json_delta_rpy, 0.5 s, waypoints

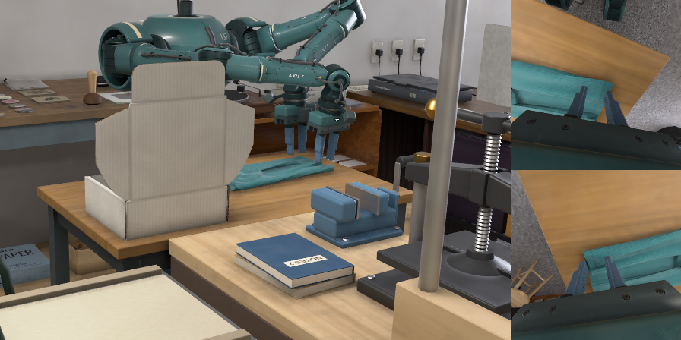R 489 102 41, -10 1 -99, -3 -100 0, 32. L 381 106 37, 10 -1 -100, 3 100 -1, 32. Base. Camera 1850 -1389 561, -71 65 -27, 67 74 4

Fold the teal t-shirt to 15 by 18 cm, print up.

{"right": {"position": {"x": -2.5, "y": -4.1, "z": -22.6}, "rotation": {"roll": 0.0, "pitch": 0.0, "yaw": -0.1}}, "left": {"position": {"x": 0.1, "y": 2.0, "z": -18.5}}, "base": {"forward": 0.2, "left": -0.1, "turn_left": 0.0}}
